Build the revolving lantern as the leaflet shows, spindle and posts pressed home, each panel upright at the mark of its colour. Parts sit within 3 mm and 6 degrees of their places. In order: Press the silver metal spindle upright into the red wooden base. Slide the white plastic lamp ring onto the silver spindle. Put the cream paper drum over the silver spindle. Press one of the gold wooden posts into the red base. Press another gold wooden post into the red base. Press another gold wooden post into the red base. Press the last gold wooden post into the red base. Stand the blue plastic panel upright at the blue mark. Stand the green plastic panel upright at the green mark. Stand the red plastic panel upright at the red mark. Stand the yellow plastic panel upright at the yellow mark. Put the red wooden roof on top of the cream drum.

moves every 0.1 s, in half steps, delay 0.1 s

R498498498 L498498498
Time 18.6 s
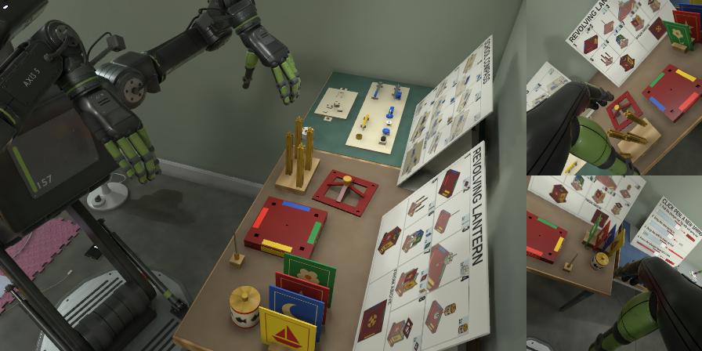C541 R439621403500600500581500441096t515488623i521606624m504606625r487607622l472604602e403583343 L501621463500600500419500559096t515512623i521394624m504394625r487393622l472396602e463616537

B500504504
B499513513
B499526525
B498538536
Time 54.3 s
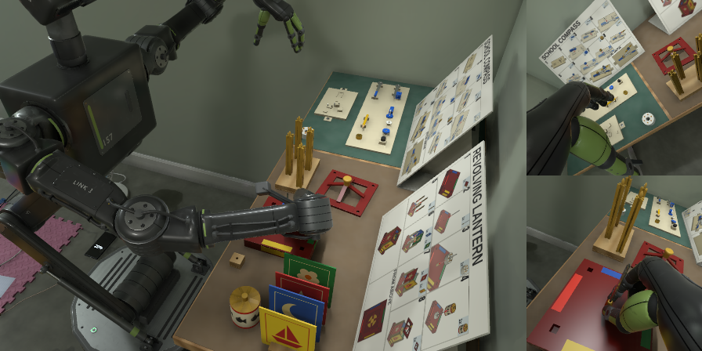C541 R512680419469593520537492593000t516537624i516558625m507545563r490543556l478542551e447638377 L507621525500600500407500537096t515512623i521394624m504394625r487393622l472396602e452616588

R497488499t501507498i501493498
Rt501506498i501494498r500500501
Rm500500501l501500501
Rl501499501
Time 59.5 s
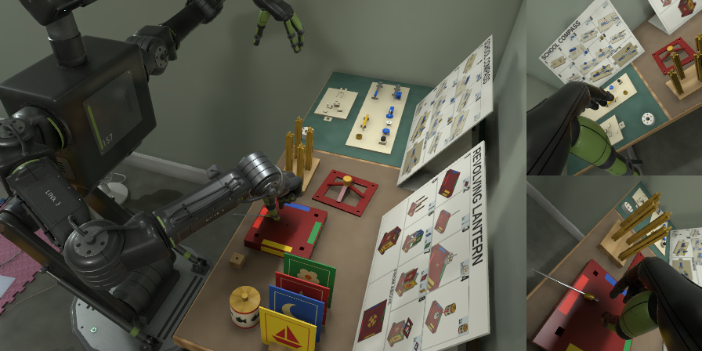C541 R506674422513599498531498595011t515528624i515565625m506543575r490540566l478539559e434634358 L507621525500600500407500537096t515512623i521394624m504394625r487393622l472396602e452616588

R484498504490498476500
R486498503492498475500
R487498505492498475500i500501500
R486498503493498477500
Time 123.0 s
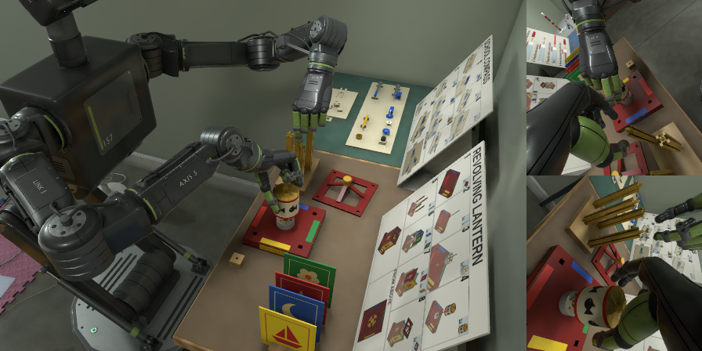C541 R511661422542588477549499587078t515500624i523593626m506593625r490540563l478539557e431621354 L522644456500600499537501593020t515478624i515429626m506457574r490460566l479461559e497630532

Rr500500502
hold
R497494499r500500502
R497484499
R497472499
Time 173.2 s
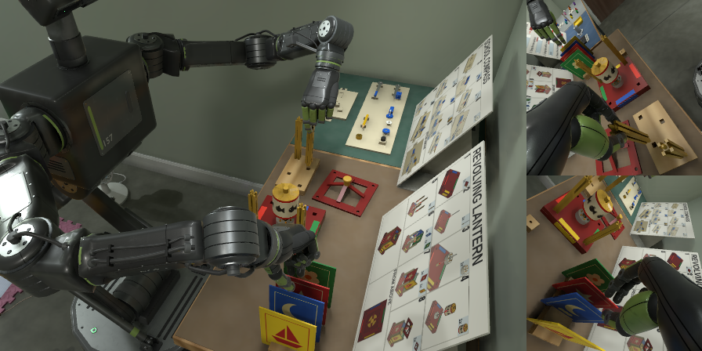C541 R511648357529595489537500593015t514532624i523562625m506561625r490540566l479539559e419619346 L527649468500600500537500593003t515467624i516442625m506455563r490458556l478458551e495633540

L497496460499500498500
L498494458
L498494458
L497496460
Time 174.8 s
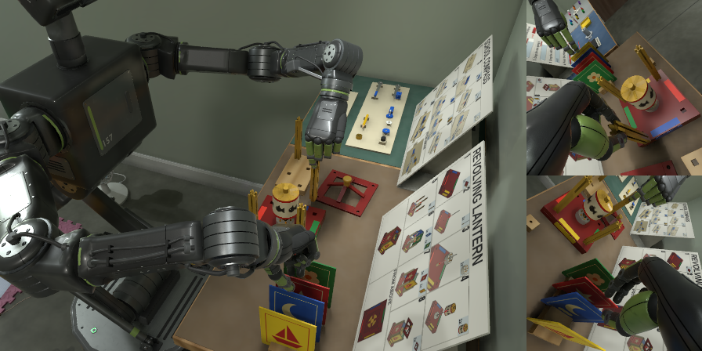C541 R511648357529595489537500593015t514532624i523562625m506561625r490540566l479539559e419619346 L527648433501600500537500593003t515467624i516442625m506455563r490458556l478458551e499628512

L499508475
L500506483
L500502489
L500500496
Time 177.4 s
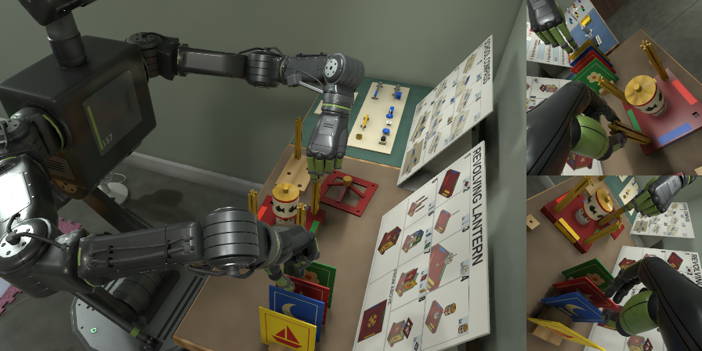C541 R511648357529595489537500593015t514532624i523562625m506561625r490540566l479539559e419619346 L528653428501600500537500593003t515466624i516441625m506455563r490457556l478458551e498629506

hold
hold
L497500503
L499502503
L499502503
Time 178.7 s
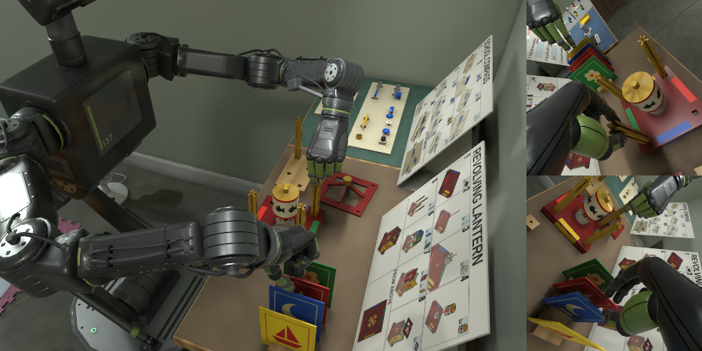C541 R511648357529595489537500593015t514532624i523562625m506561625r490540566l479539559e419619346 L528656428501600499537500593003t515466624i516441626m506455563r490457556l478458550e498631507

Lt501491497i501509497
Lt501488496i501512496
Lt502482493i503518493m500500501l500500501
L499502503t502481493i503519492
L499504503t502481493
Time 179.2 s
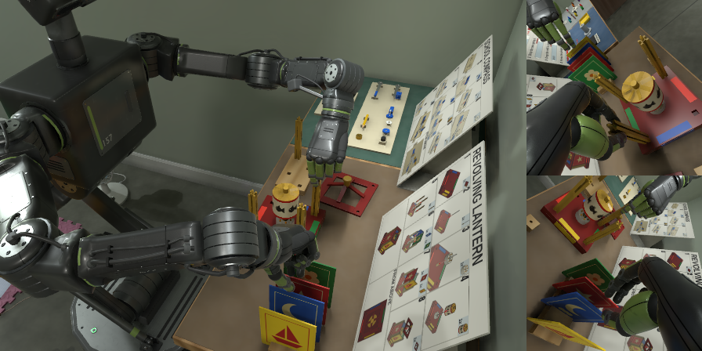C541 R511648357529595489537500593015t514532624i523562625m506561625r490540566l479539559e419619346 L528656428501600499537500593003t515466624i516442625m506455563r490457556l478458551e498631507

L499504503i502520492
L499506503
L499506503
L499508503
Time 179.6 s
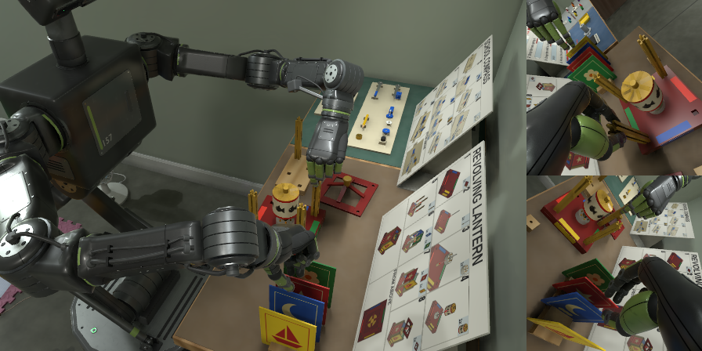C541 R511648357529595489537500593015t514532624i523562625m506561625r490540566l479539559e419619346 L528656428501600499537500593002t515466624i516442625m506455563r490457556l478458551e498631507

hold
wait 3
L501502502
hold
L501500502
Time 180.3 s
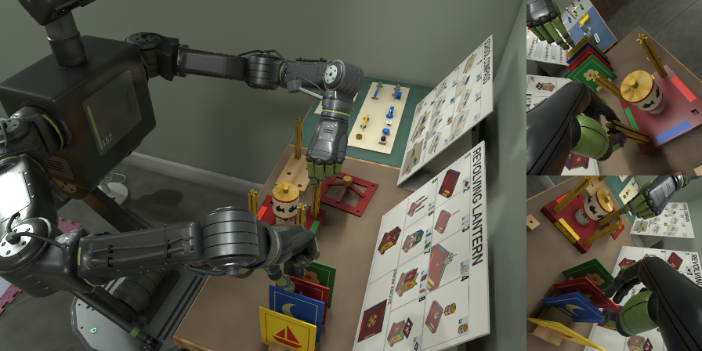C541 R511648357529595489537500593015t514532624i523562625m506561625r490540566l479539559e419619346 L528656428501600499537500593002t515466624i516442625m506455563r490457556l478458551e498632507

L501498502
L501496502
L499494503
hold
L499494503
hold
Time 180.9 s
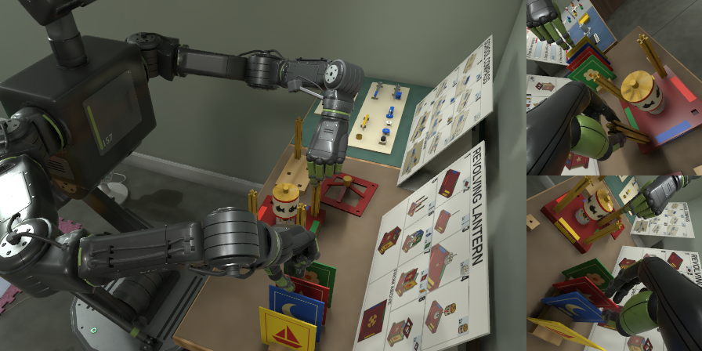C541 R511648357529595489537500593015t514532624i523562625m506561625r490540566l479539559e419619346 L528656428501600500537500593002t515466624i516442625m506455563r490457556l478458551e498631506

hold
L499496503
L499498503t502485495i502514495m500500499
L499500503t501495499i501505499m500500499
Lt500501500i500499500m500500501
Lt500503500i500497500m500500501
Lt500505500i499495500
Lt500508500i499491499m500501504r500502504l501502503
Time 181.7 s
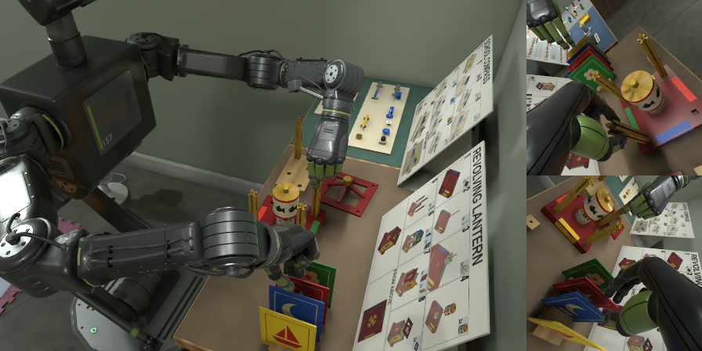C541 R511648357529595489537500593015t514532624i523562625m506561625r490540566l479539559e419619346 L528656428501600499537500593006t515468624i516439626m507455564r490457556l478458551e498631507

L499498503t500506500m500500504r500501504l500501503
Li500496500m500501507r500502507l501502505
Lm500500504l500501502
Lm500499503r500500504l500500502
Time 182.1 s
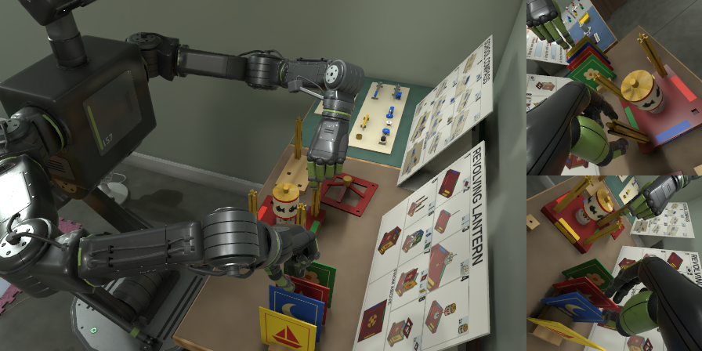C541 R511648357529595489537500593015t514532624i523562625m506561625r490540566l479539559e419619346 L528657428501600499537500593016t515475624i515431625m507456569r490459561l478460555e498631507

Lm500500502r500500502l500500502
Lm500500502r500500502
Lr500500502
L499496503m500500502r500500502l501500502
L499488503
L498478501i500499500
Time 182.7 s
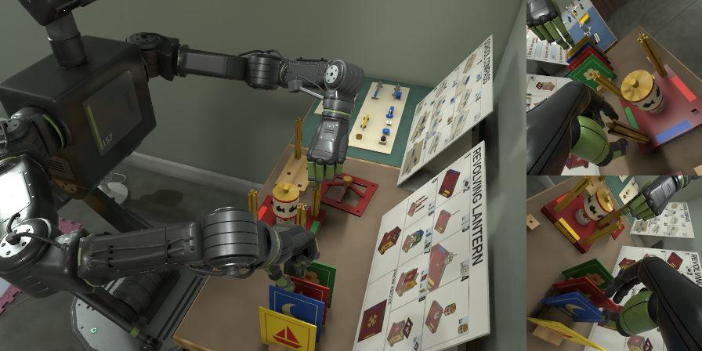C541 R511648357529595489537500593015t514532624i523562625m506561625r490540566l479539559e419619346 L528656428501600500537500593016t515475624i515432626m507456572r490459565l478460558e498631506

L498466501501500502500m499500501l500501501
L498458501
L497458503
L496462506
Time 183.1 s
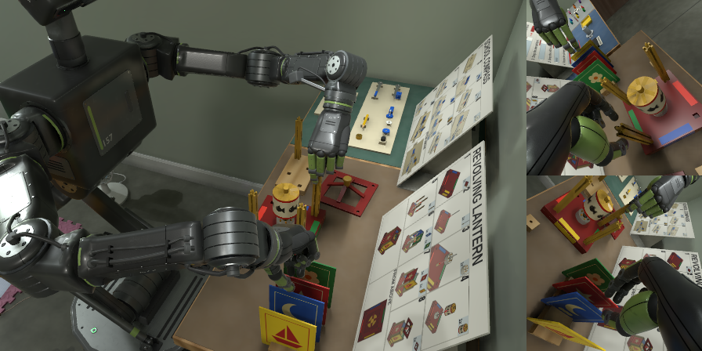C541 R511648357529595489537500593015t514532624i523562625m506561625r490540566l479539559e419619346 L528650428500600500537500593016t515475624i515431626m506456574r490459566l478461560e498628505

L496472517
L495480532
L495486547
L493488559
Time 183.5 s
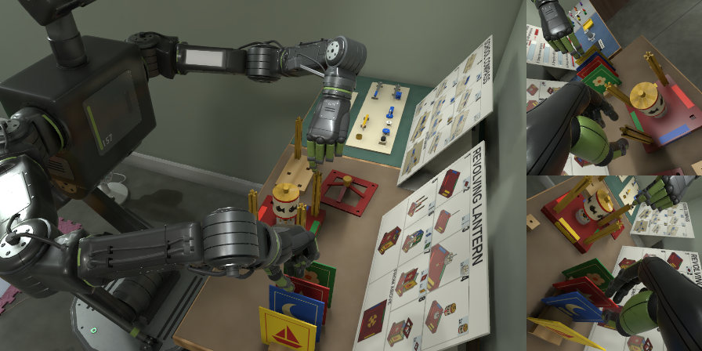C541 R511648357529595489537500593015t514532624i523562625m506561625r490540566l479539559e419619346 L528644431500600500537500593016t515475624i515431626m506456574r490459566l478461560e499625507

L490490562e502504555
L489494558501500502500
L490496556
L489500554
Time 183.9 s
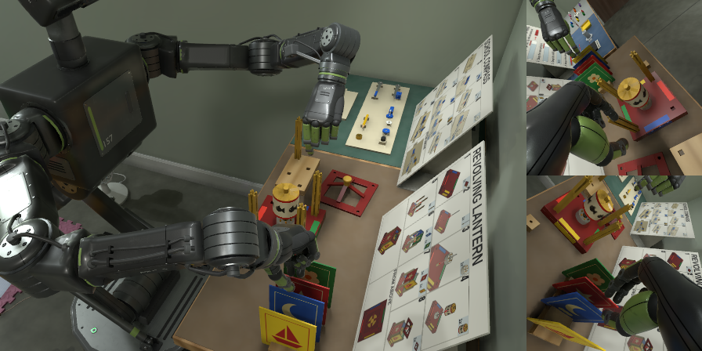C541 R511648357529595489537500593015t514532624i523562625m506561625r490540566l479539559e419620346 L526643443500600500537500593016t515475624i515431626m506456574r490459566l478461560e499627518

L492502555
L494500554
L495498553
L495498553
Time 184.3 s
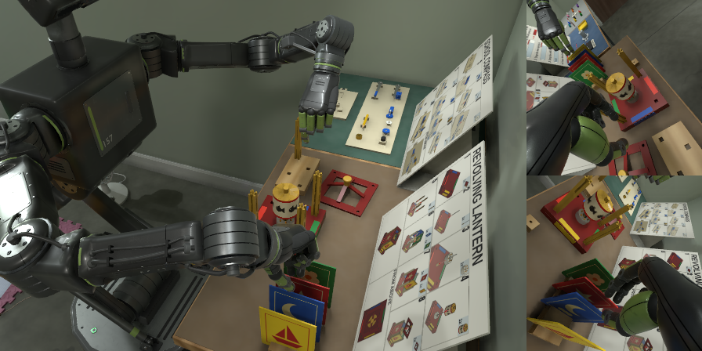C541 R511648357529595489537500593015t514532624i523562625m506561625r490540566l479539559e419620346 L525643454500600500537500593016t515475624i515431626m506456574r490459566l478461560e498629528

L495500553
L493500552
L490500551
L490500551
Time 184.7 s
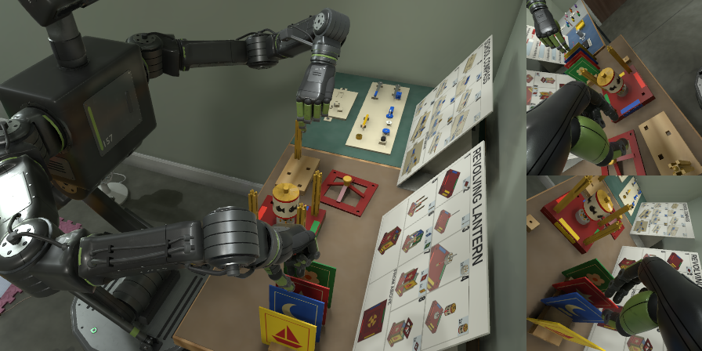C541 R511648357529595489537500593015t514532624i523562625m506561625r490540566l479539559e419620346 L524643466500600500537500593016t515475624i515431626m506456574r490459566l478461560e496631538

L490502551
L490502549
L490506549e482500542
L491514547
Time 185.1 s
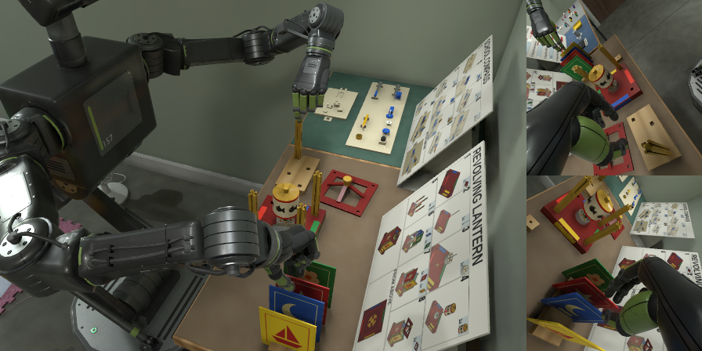C541 R511648357529595489537500593015t514532624i523562625m506561625r490540566l479539559e419620346 L522644476500600500537500593016t515475624i515431626m506456574r490459566l478461560e493633546

L493524535
L493532520
L497534508
L499534503
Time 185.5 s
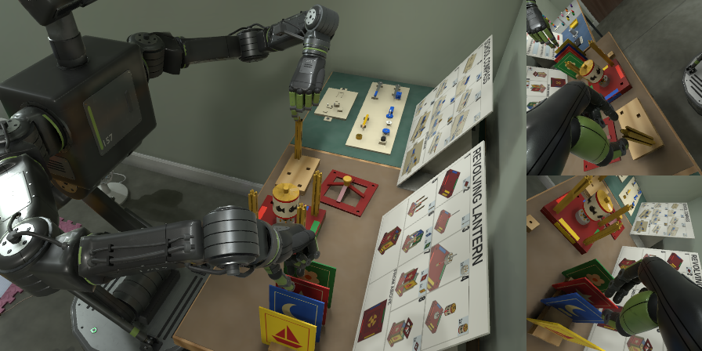C541 R511648357529595489537500593015t514532624i523562625m506561625r490540566l479539559e419619346 L521649484500600500537500593016t515475624i515431626m506456574r490459566l478461560e489634554

L498528501
L497520499
L497510499
hold
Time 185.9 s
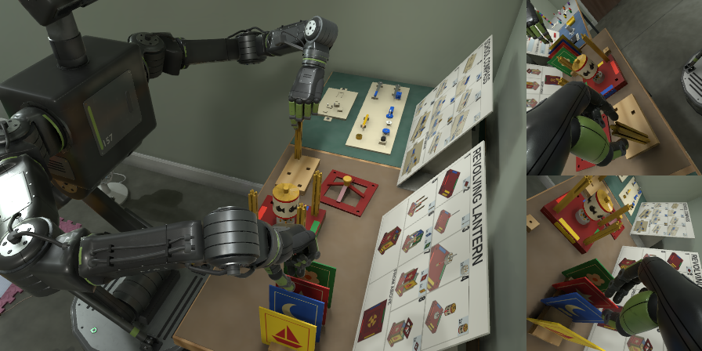C541 R511648357529595489537500593015t514532624i523562625m506561625r490540566l479539559e419619346 L521655484499600500537500593016t515475624i515431626m506456574r490459566l478461560e487637555

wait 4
L499496498
hold
L497498499
hold
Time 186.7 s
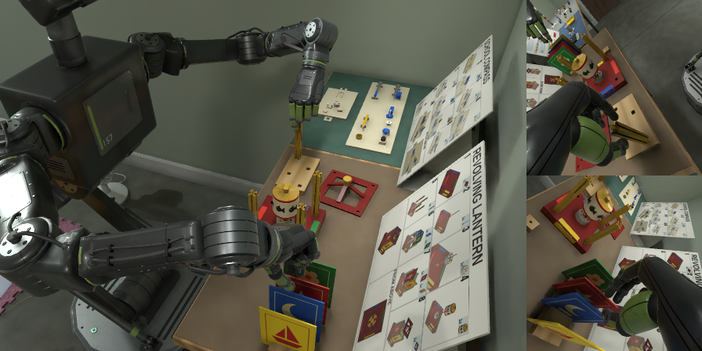C541 R511648357529595488537500593015t514532624i523562625m506561625r490540566l479539559e419619346 L521656484499600500537500593016t515475624i515431626m506456574r490459566l478461560e488637555

hold
L499500498
L499502498
hold
hold
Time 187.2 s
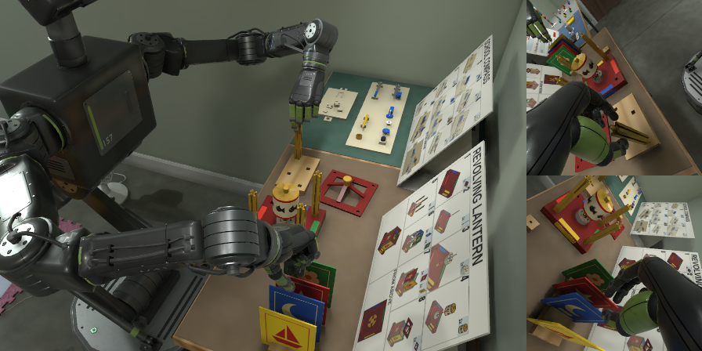C541 R511648357529595489537500593015t514532624i523562625m506561625r490540566l479539559e419619346 L521656483499600500537500593016t515475624i515431626m506456574r490459566l478461560e488637555

L498498501
hold
Lt501496501i500506500
hold
Lt501496500i500506500
Lt500494500i500506500
Li500506500
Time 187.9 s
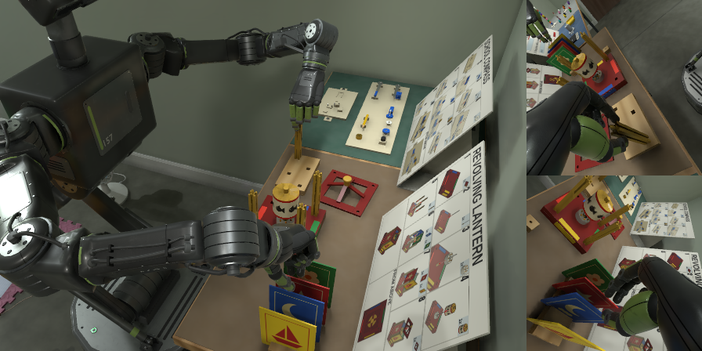C541 R511648357529595489537500593015t514532624i523562625m506561625r490540566l479539559e419619346 L521656483499600500537500593010t515471625i516436626m506456574r490459566l478461560e488637555

Lt500495500i501506500
Li501505500
Lt500495498i501505498r500500499l501500499
Lt501491497i501509496m501500497r500500497l501499498
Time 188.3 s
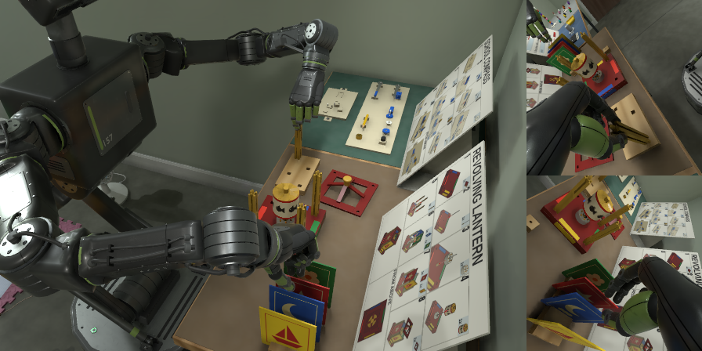C541 R511648357529595489537500593015t514532624i523562625m506561625r490540566l479539559e419619346 L521656483499600500537500593004t515468625i516441626m506456574r490459566l478461560e488637555

Lt501487496i501512495l501500497
Lm500500497r500500497l501500497
Lm500500497r500500497l501500497
Lm500500497r500500497
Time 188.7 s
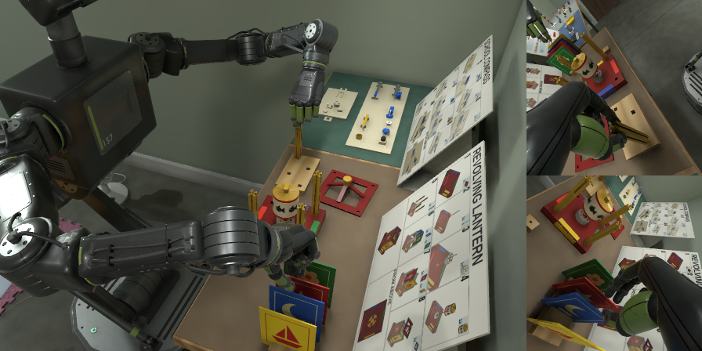C541 R511648357529595489537500593015t514532624i523562625m506561625r490540566l479539559e419619346 L521656483499600500537500593003t515467624i516442625m507456571r490459563l479461557e488637555

Lm500500497r500500497l500500498
Lm500500497r500500497l500500498
hold
L497494499m500500497r500499497l500499498
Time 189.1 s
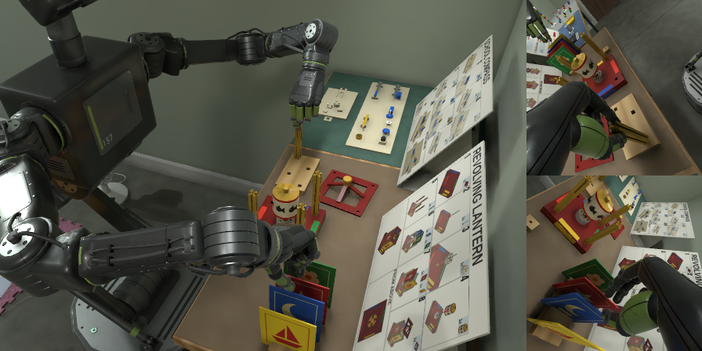C541 R511648357529595489537500593015t514532624i523562625m506561625r490540566l479539559e419619346 L521656483499600500537500593003t515467624i516442625m506456568r490460560l479461554e488637555

L497492499
L498490501m500500497
L498490501m500500497r500499499l500499499
L498488501
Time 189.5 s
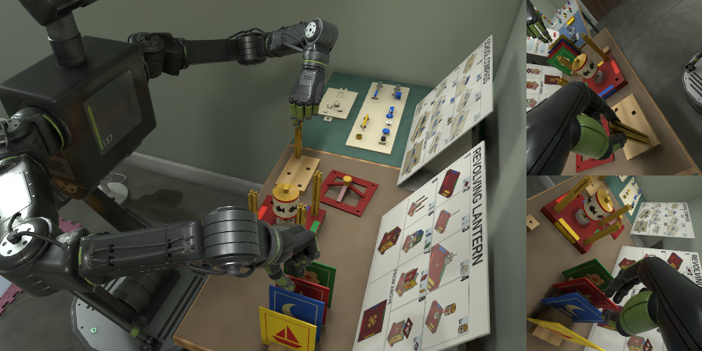C541 R511648357529595489537500593015t514532624i523562625m506561625r490540566l479539559e419619346 L521655483499600500537500593003t515467624i516442625m507456565r490459557l479460552e488637555

L497486499
L497482499m500499500r499499499l500499499
L498482501
L498482501
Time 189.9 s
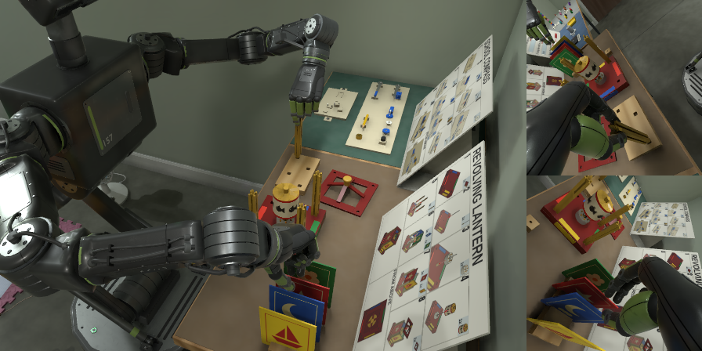C541 R511648357529595488537500593015t514532624i523562625m506561625r490540566l479539559e419619346 L521653483499600500537500593003t515467624i516442625m507455563r490458557l478459551e488636554

L498482501
L498482501
L500484500
hold
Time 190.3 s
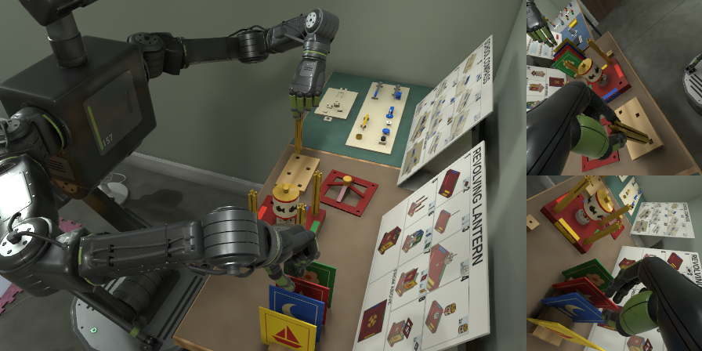C541 R511648357529595488537500593015t514532624i523562625m506561625r490540566l479539559e419619346 L521649483499600500537500593003t515467624i516442625m507455563r490457556l478458551e489635553

hold
hold
L495496493
L490496487
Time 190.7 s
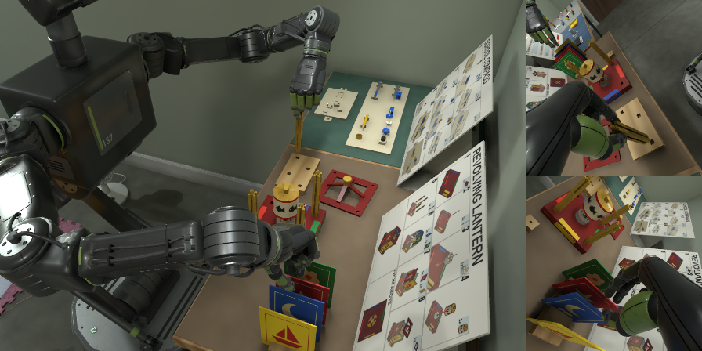C541 R511648357529595489537500593015t514532624i523562625m506561625r490540566l479539559e419619346 L521648483499600500537500593003t515467624i516442625m507455563r490457556l478458551e489634553

L486496480
L484496476
L485498467
L484500461
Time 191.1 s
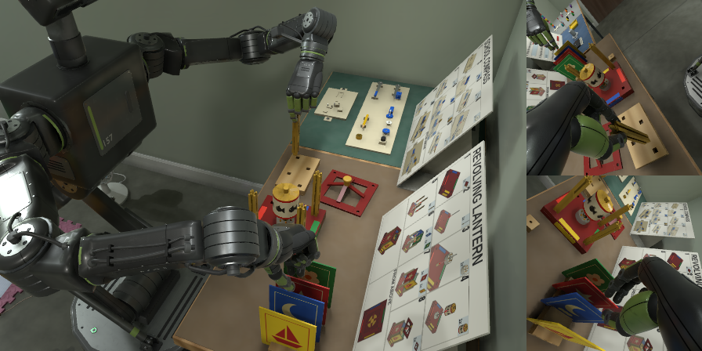C541 R511648357529595488537500593015t514532624i523562625m506561625r490540566l479539559e419619346 L519648479499600500537500593003t515467624i516442625m507455563r490457556l478458551e490635551

L482500460500498500500
L482500460e508500482
L482498460e509498479
L483494462e510496477
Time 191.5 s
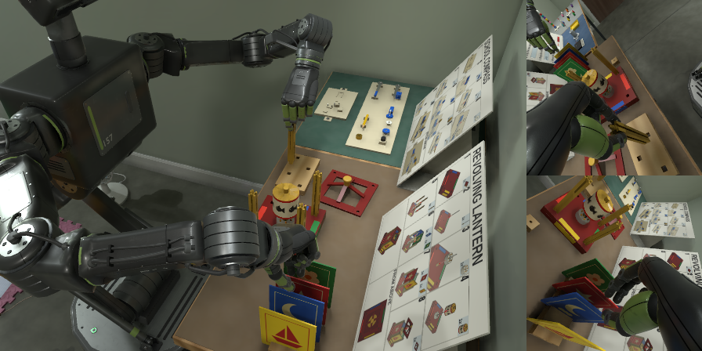C541 R511648357529595489537500593015t514532624i523562625m506561625r490540566l479539559e419619346 L515648470499600500536500593003t515467624i516442625m507455563r490457556l478458551e492635547

L483494464
L481496464
L481496462
L481494462500498500500
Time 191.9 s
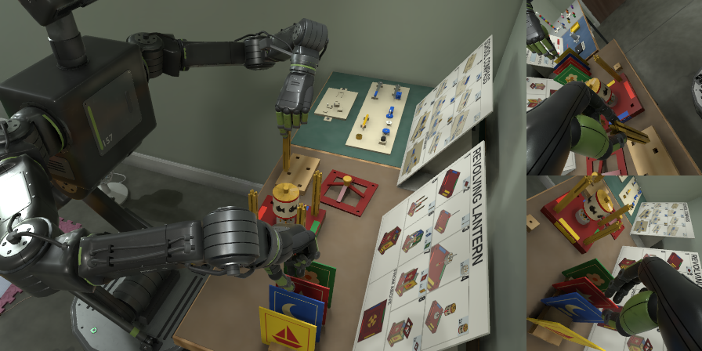C541 R511648357529595489537500593015t514532624i523562625m506561625r490540566l479539559e419619346 L512648461499600501536500593003t515467624i516442625m507455563r490457556l478458551e494635542

L481496464
L482498466
L483500468
L482500466
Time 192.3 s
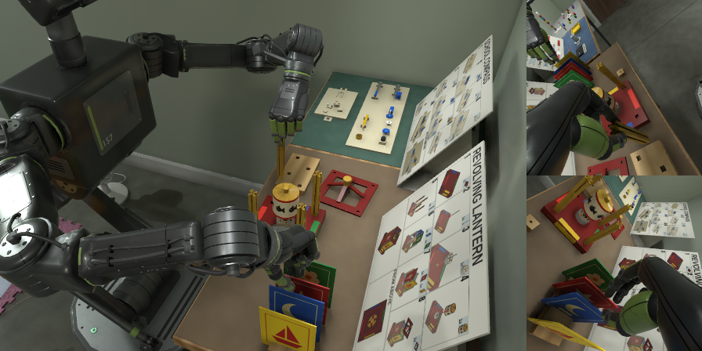C541 R511648357529595489537500593015t514532624i523562625m506561625r490540566l479539559e419619346 L508648453499600501535500594003t515467624i516442625m507455563r490457556l478458551e496635536

L483500464
L485500463
L486500465t503488496
L486500465
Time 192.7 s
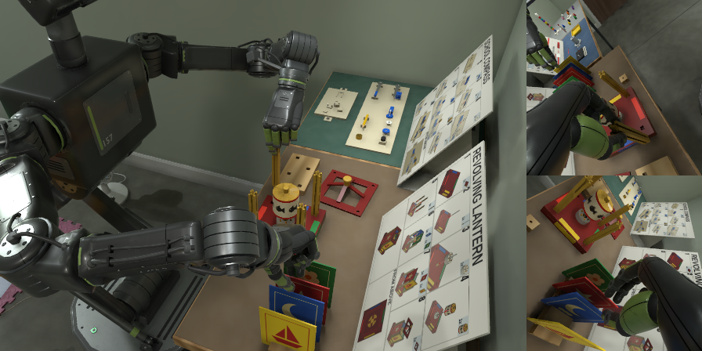C541 R511648357529595489537500593015t514532624i523562625m506561625r490540566l479539559e419619346 L505648445499600501535500594003t515467624i516442625m507455563r490457556l478458551e497635530

L487502468
L490506474
L493506481t500489496
L493504488
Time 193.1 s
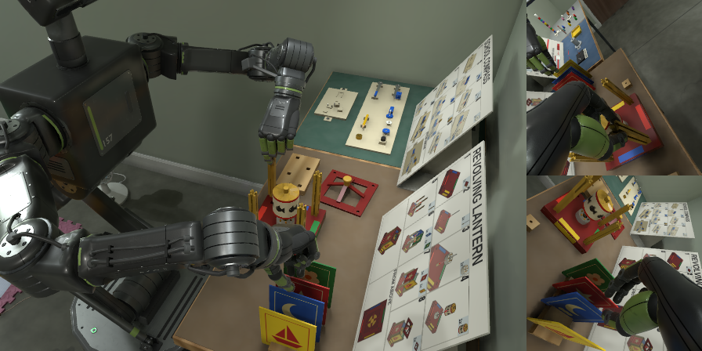C541 R511648357529595489537500593015t514532624i523562625m506561625r490540566l479539559e419619346 L503649439499600501535500594003t517466624i516442625m507455563r490457556l478458551e498635525

L496500495
hold
hold
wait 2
L499500503
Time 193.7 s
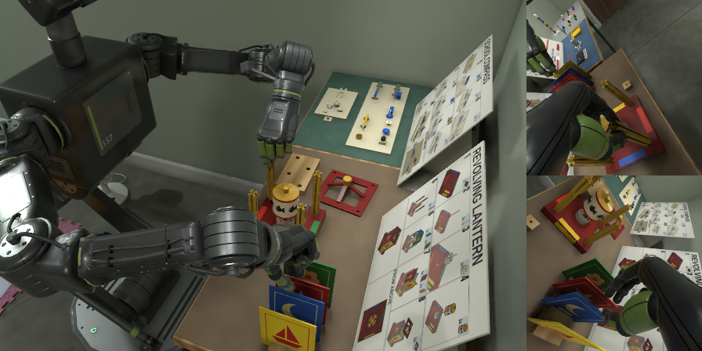C541 R511648357529595489537500593015t514532624i523562625m506561625r490540566l479539559e419619346 L502650437499600501535500594003t516466624i516442625m507455563r490457556l478458551e498635523

hold
L499498503
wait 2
L501500504498500501500
hold
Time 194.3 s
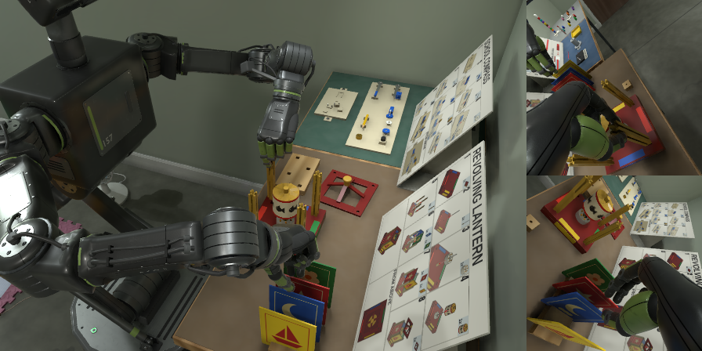C541 R511648357529595489537500593015t514532624i523562625m506561625r490540566l479539559e419619346 L502650437499600500535500594003t516466624i516442625m507455563r490457556l478458551e498635523

L501502504496502500500
L500504504496504500500
L500504504496504500500
hold
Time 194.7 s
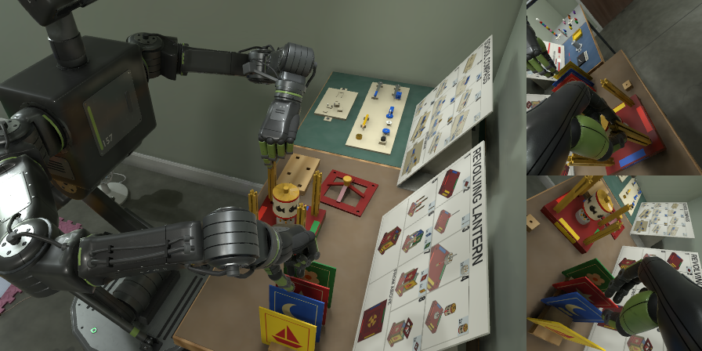C541 R511648357529595489537500593015t514532624i523562625m506561625r490540566l479539559e419619346 L503651438499600498537502593003t516466624i516442625m507455563r490457556l478458551e498637524

L499500503498502501500
hold
L499498503
hold
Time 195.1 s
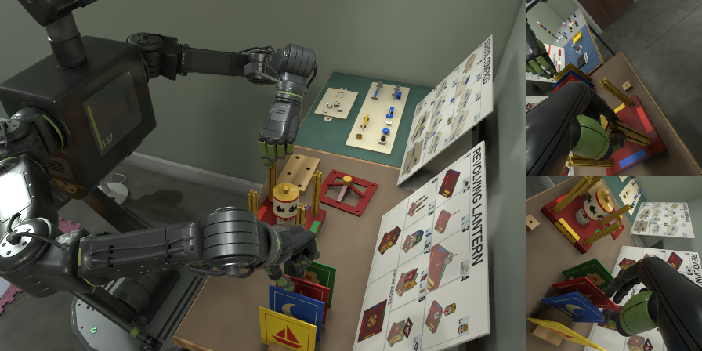C541 R511648357529595489537500593015t514532624i523562625m506561625r490540566l479539559e419619346 L503651438499600497538504592003t516466624i516442625m507455563r490457556l478458551e497638525

hold
L499500503
L501504502
L501508502
L498506501
L498502501
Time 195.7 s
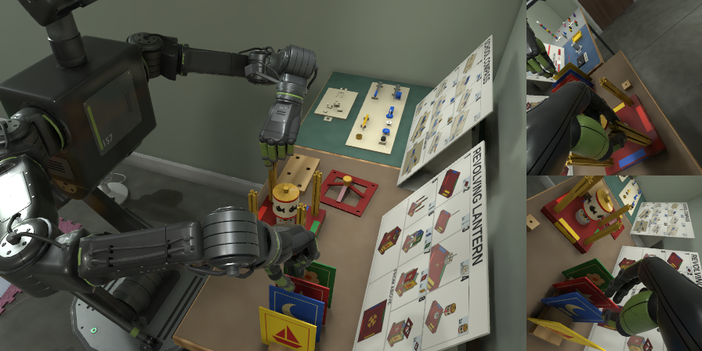C541 R511648357529595489537500593015t514532624i523562625m506561625r490540566l479539559e419619346 L503652438499600497538504592003t516466624i516442625m507455563r490457556l478458551e497638525

hold
hold
L498500501
L498502501
L496504501
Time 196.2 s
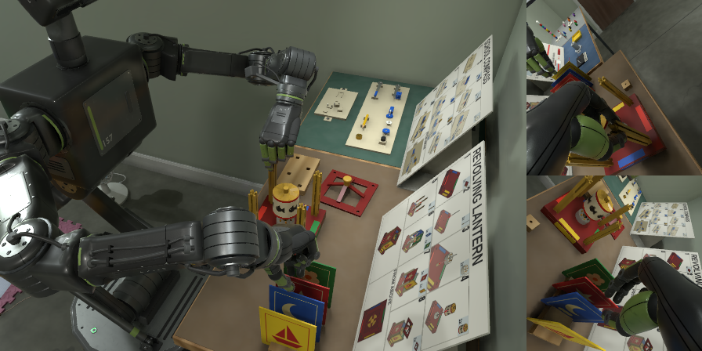C541 R511648357529595489537500593015t514532624i523562625m506561625r490540566l479539559e419619346 L503653438499600497538504592003t516466624i516442625m507455563r490457556l478458551e497638525

L497504503
L499504503
L499504503
L496504501
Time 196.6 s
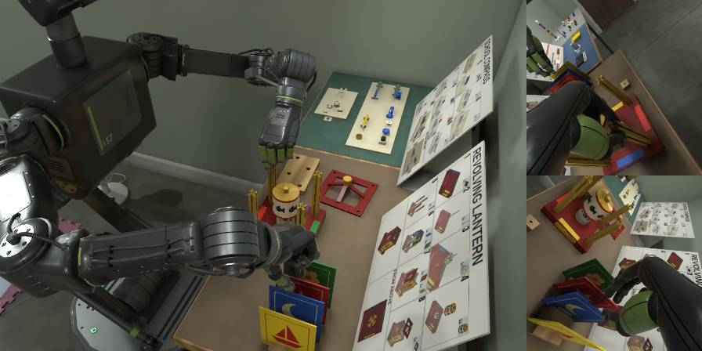C541 R511648357529595489537500593015t514532624i523562625m506561625r490540566l479539559e419619346 L503654438499600497538504592003t516466624i516442625m507455563r490457556l478458551e497639525

L496504501
L499502503
hold
hold
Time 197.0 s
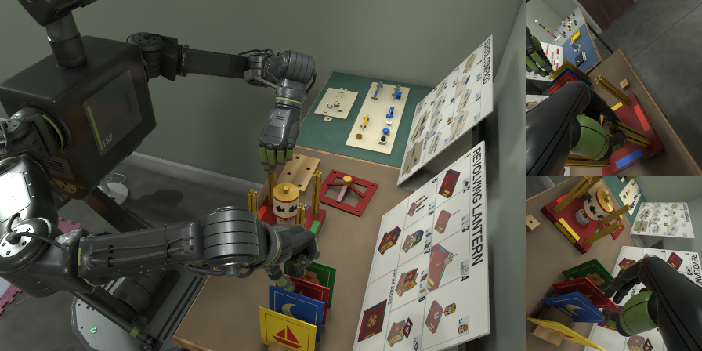C541 R511648357529595489537500593015t514532624i523562625m506561625r490540566l479539559e419619346 L503655438499600496538504592003t516466624i516442625m507455563r490457556l478458551e497640525

hold
L498504501t501484495i503517493
Lt502481494i504520492
L499506503
L497508503
L497506503
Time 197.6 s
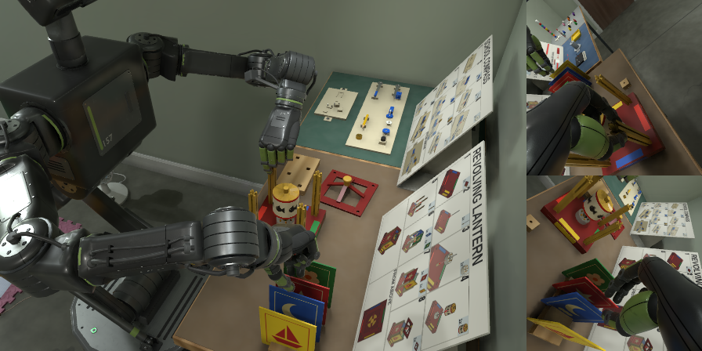C541 R511648357529595489537500593015t514532624i523562625m506561625r490540566l479539559e419619346 L503656438499600496538504593003t516466624i519442626m507455563r490457556l478458551e497640526

hold
L499506503
hold
L497506503
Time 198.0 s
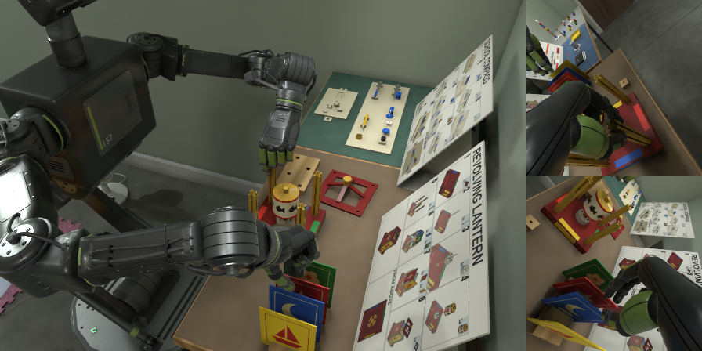C541 R511648357529595489537500593015t514532624i523562625m506561625r490540566l479539559e419619346 L503656438499600496538504593003t516466624i521442626m507455563r490457556l478458551e497640526

hold
Lt503481493i499520491
L499504503
hold
L497502503
Lt504481493e501496502
L497500503
